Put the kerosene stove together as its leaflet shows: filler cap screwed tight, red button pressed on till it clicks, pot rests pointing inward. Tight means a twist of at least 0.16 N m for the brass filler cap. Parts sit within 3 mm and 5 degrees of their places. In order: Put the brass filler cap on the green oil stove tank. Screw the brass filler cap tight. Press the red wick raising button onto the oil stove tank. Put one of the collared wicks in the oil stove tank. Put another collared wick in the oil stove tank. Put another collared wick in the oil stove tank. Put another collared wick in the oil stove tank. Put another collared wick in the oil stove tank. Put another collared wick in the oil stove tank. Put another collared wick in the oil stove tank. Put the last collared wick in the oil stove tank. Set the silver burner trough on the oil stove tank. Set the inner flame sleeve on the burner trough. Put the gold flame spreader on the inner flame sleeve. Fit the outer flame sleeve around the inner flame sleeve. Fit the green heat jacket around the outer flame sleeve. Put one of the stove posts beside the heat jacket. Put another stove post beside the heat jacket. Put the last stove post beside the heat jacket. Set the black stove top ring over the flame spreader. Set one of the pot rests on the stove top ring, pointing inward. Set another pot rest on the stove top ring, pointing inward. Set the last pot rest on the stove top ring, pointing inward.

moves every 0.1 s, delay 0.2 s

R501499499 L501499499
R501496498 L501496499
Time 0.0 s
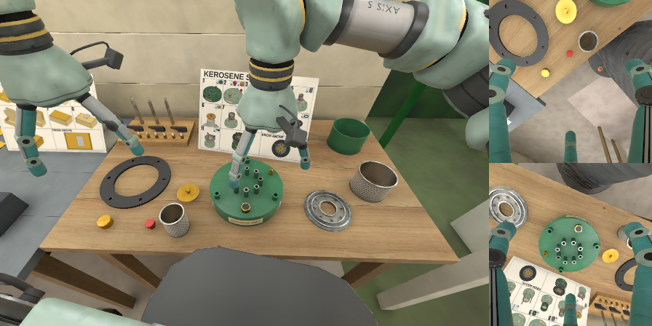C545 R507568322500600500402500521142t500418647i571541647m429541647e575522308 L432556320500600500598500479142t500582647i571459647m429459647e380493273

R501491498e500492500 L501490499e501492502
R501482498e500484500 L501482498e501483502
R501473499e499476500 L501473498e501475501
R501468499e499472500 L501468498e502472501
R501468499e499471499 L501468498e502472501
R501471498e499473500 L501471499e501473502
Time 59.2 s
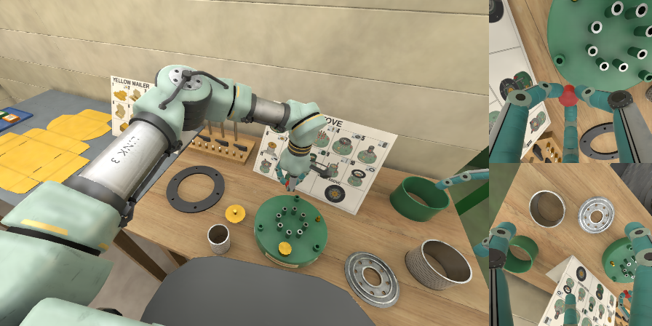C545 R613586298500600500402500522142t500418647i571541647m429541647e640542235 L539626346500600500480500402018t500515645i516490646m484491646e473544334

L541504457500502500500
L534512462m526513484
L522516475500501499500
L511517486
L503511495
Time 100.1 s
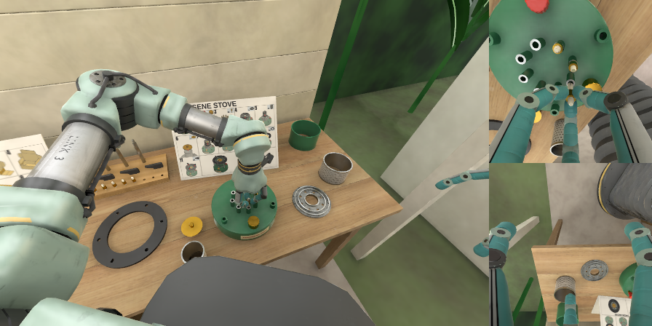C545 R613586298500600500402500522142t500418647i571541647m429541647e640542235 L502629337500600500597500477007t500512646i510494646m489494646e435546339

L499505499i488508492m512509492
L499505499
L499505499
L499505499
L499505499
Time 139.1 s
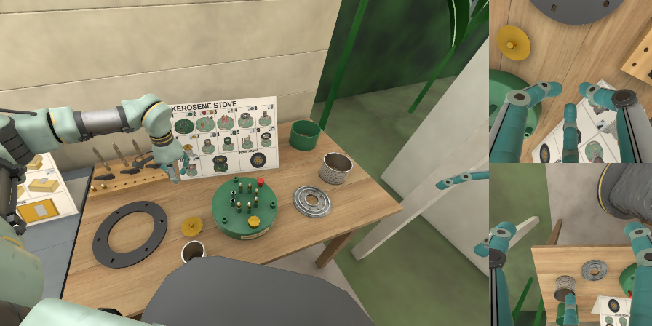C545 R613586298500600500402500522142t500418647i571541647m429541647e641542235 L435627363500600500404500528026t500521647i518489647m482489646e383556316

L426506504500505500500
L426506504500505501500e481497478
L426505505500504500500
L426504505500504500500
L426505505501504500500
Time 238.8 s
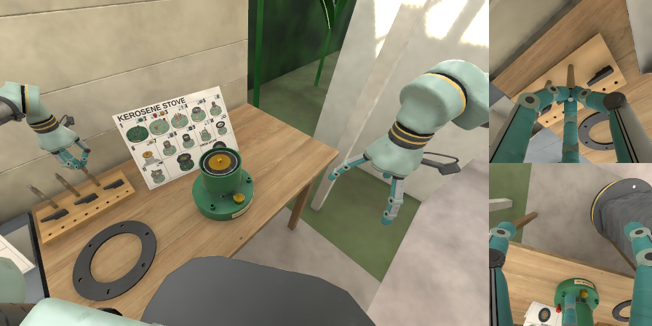C545 R572595323500600500415500448142t500418647i571540647m429541647e625537276 L356622373500600500581500558003t500510646i508495646m491495646e373551305

L501498498
L501492498
L501482498
L503466498
L508454496
L521449491500501500500
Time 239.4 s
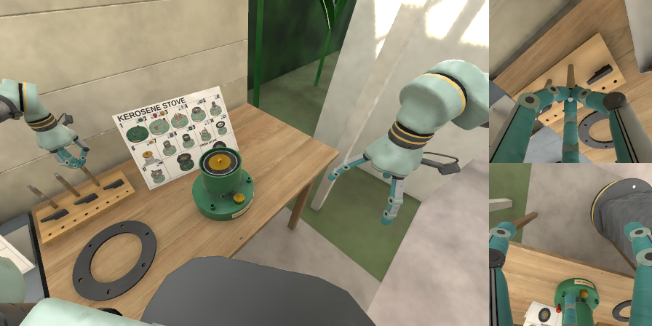C545 R572595322500600500415500448142t500418647i571540647m429541647e626537275 L357618373500600500581500559003t500510646i508495646m491495646e373549304

L535453486499502500500e492479483
L549464481499504500500e490485481
L557475478499504500500e491490483
L562485476500504500500e492497486
L564491476500504500500i482511488e495498490
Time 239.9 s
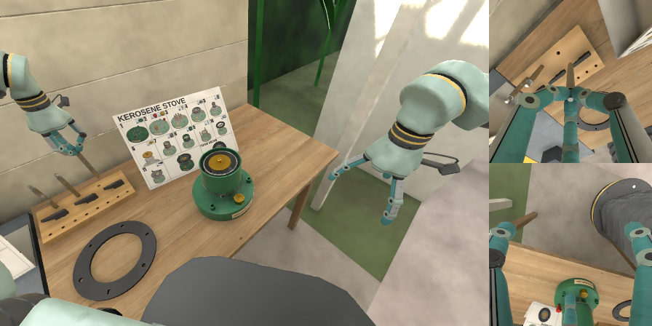C545 R572595323500600500415500448142t500418647i571540647m429541647e626538276 L371601367500600500583500555003t500510646i508495646m491495646e368542296

L564494476500504500500
L564496475499504499500
L565496475499504499500
L565496475499504499500
L565495475500505499500
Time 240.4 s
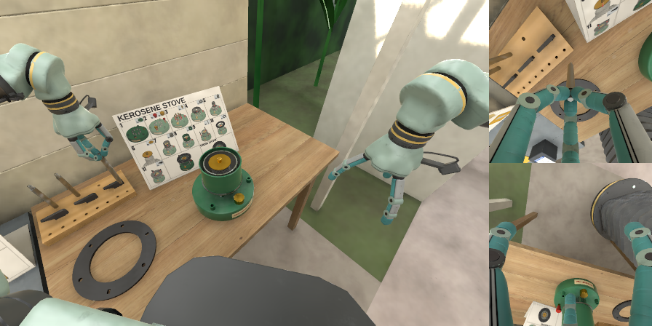C545 R572595323500600500415500448142t500418647i571540647m429541647e625537276 L398598357499600500586500551003t500510646i508495646m491495646e367541293

L564496476500505499500
L564496476500505499500
L564496476499504500500
L564496476499504500500e524488530
L564496477500504500500e529486533
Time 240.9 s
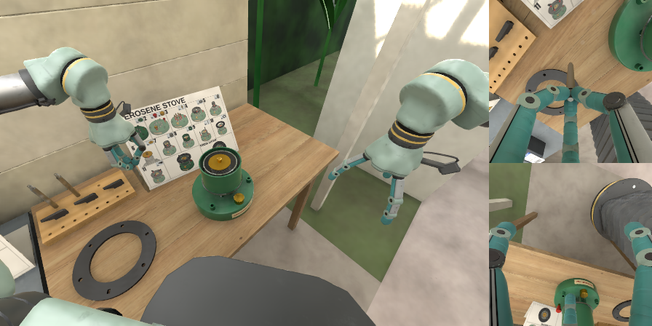C545 R572595323500600500415500448142t500418647i571540647m429541647e625537276 L425597347500600500590500545003t500510646i508495646m491495646e372538301

L565496479500504499500
L565496480500504499500
L566496482500505499500
L566497484500505499500
L565497487500505499500
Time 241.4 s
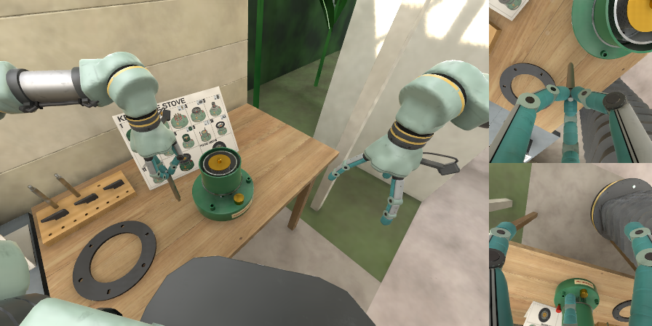C545 R572595323500600500415500448142t500418647i571540647m429541647e625538276 L453596338499600500592500539003t500510646i508495646m491495646e386533316

L564497490500504499500
L563498494500504500500
L562498499500504500500
L560499507500505500500i483512487m519510486
L558499516500505499500
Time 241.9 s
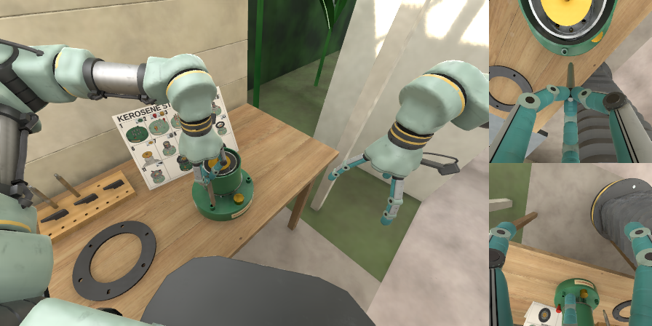C545 R572595322500600500415500448142t500418647i571540647m429541647e625538276 L480596334499600500595501533003t500510646i508495646m491495646e411531330

L552500527500504499500
L546500536500504499500
L535501543500504499500
L524501547501504499500
L510502549501504499500
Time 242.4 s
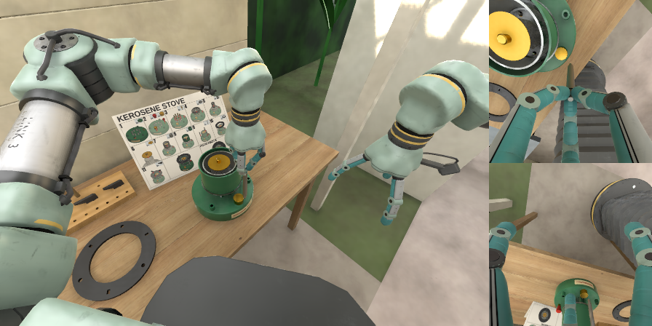C545 R572595322500600500415500448142t500418647i571540647m429541647e625538276 L502596346500600499597501526003t500510646i509496646m492495646e433531336

L499503548501504500500
L492509544501503500500
L489515537501503500500
L491519524
L494518512m518510488
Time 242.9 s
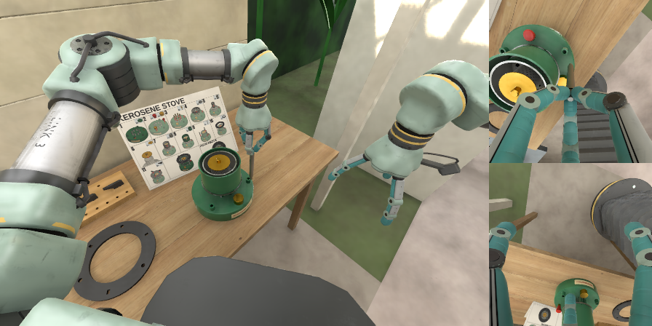C545 R572595322500600500415500448142t500418647i571540647m429541647e625538275 L504600366499600499598501521003t500510646i509496646m492495646e440533337

L497513503
hold
hold
hold
hold
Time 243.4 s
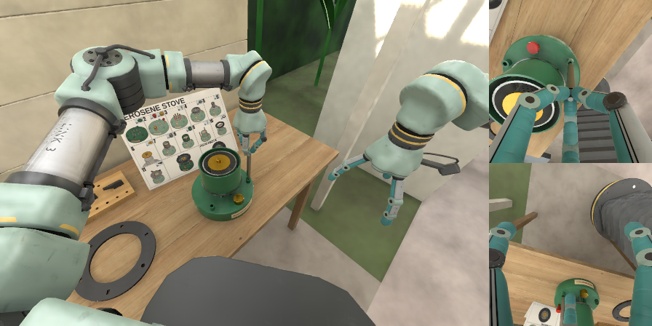C545 R572595322500600500415500448142t500418647i571540647m429541647e625538275 L503605369500600500598500520003t500510646i509496646m492495646e440537338

hold
L498499499
L497499499
hold
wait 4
L500499500
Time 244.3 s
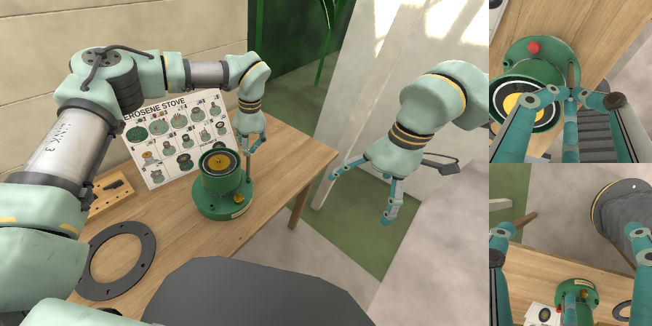C545 R572595322500600500415500448142t500418647i571540647m429541647e625538275 L502605369500600500598500520003t500510646i509496646m492495646e439537338

hold
hold
L499500499
L499502498
L499503498
L499504498
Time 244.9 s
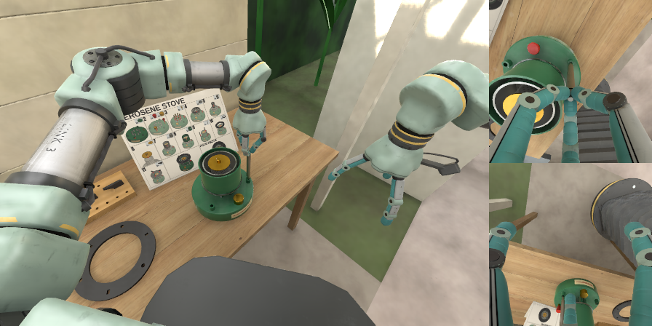C545 R572595322500600500415500448142t500418647i571540647m429541647e625538275 L503606369500600500598500520003t500510646i509496646m492495646e440537338

L499504499
L499505499
L499505499
L499505499
L499505499
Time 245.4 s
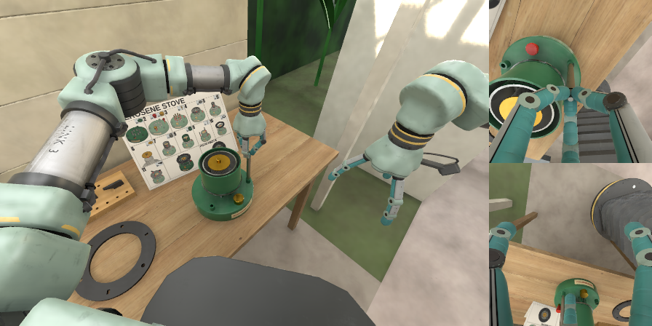C545 R572595322500600500415500448142t500418647i571540647m429541647e625538275 L503608369500600500598500520003t500510646i509496646m492495646e440539338

L499505499
hold
L499501498
hold
hold
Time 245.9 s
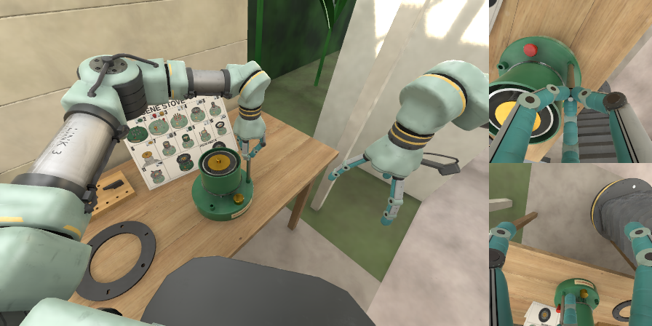C545 R572595322500600500415500448142t500418647i571540647m429540647e625538275 L503611369500600500598500520003t500510646i509496646m492495646e440540338

hold
Lt501491496i489507493m511507494
Lt500499499i498501499m502501499
L499498499t500501500i501500500m499499500
Lt500502500i502499500m498499500
L499497499t500503500i503499500m497498500
L499496499t500506500i505497500m495497500
L499489499t500506500i505497500m495497500
L498481499t500504500
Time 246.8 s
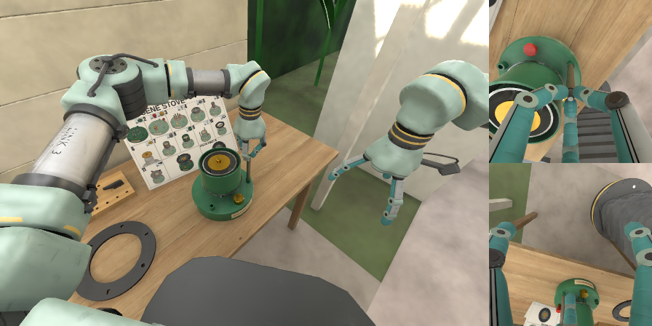C545 R572595322500600500415500448142t500418647i571540647m429540647e625538275 L503610369500600500598500520010t500513646i511494646m489493646e440540338

L494472498500498499500t500503500i503498500m497498500
L486469498500495499500
L471476497500489500500m498499500
L455487496500484500500
L440497494500478500500
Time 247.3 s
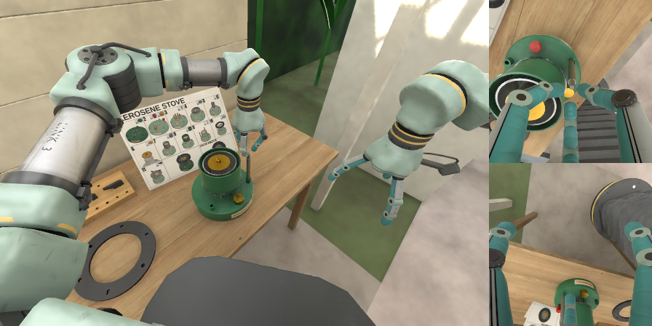C545 R572595322500600500415500448142t500418647i571540647m429541647e625538275 L500601369500600500597500524022t500520646i517491646m484490646e435534337

L431501494500475500500
L426503494500473500500
L425503493499472500500
L424504493500472500500
L425504493500471501500
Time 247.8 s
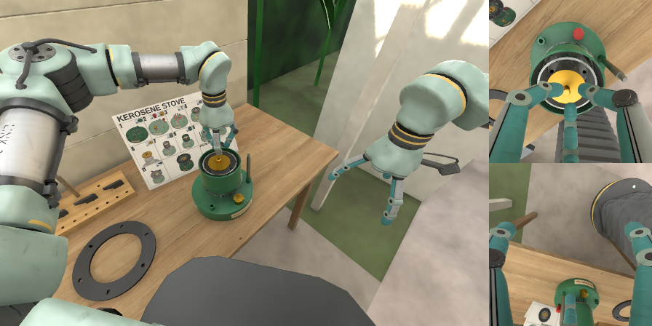C545 R572595322500600500415500448142t500418647i571540647m429541647e625538275 L474601368501600500584499555023t500520646i517491646m483490646e410535331

L425504493500472501500
L425503493499472501500
L425503493499472500500
L426504493500472500500
L426504493500472500500
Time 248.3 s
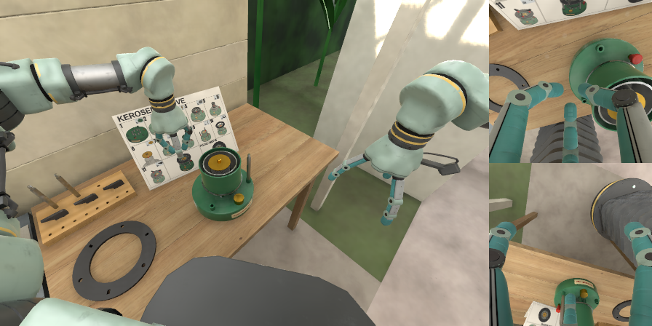C545 R572595322500600500415500448142t500418647i571540647m429540647e625538276 L442603366500600500554500584023t500520646i517491646m483490646e387538317

L426504493500472501500
L426503494500472501500
L426503494500472501500
L426503493500472500500
L426503493500471500500
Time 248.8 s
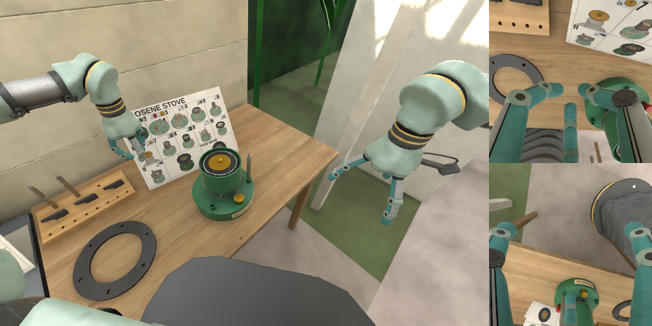C545 R572595323500600500415500448142t500418647i571540647m429541647e625538276 L410605365501600500515500599023t500520646i517491646m483490646e372543302

L426503493500471501500
L426503493500472501500
L426504493500472501500
L426503493500472501500
L428503493500473501500
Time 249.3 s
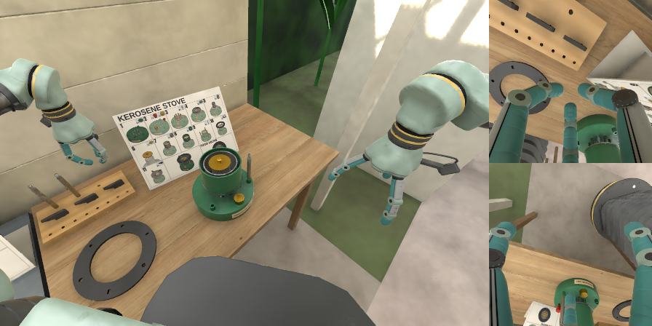C545 R572595323500600500415500448142t500418647i571540647m429541647e625538276 L378607363501600500473500596023t500520646i517491646m483490646e365547292

L433503494500475501500
L443507494500478501500
L456512495500483501500
L473515497500489501500
L486516498
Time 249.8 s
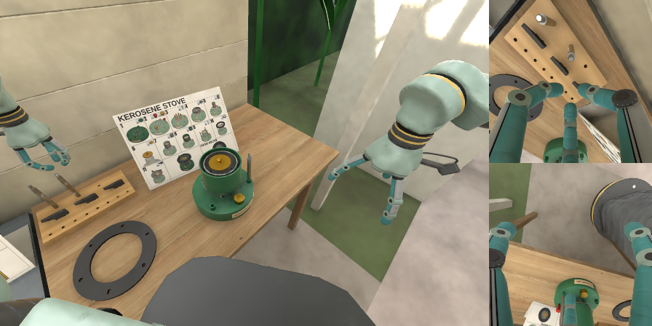C545 R572595323500600500415500448142t500418647i571540647m429541647e626538276 L349610361501600500439501579023t500520646i517491646m483490646e365549293

L495511498
hold
hold
hold
hold
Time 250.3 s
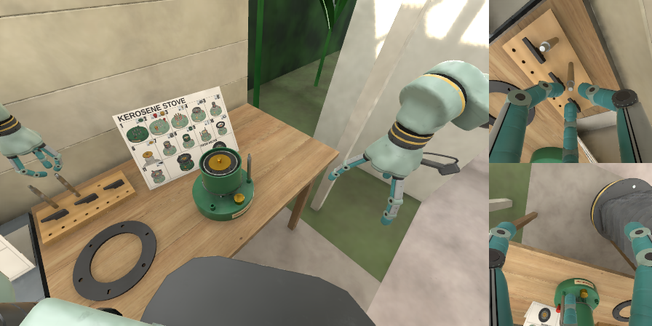C545 R572595323500600500415500448142t500418647i571540647m429541647e626538276 L343615361500600500434501575023t500520646i517491646m483490646e366551294

L501498499
Re498500502 L501502499e503498504
L502508499
L501513499501499500500
L501515499
L501513498
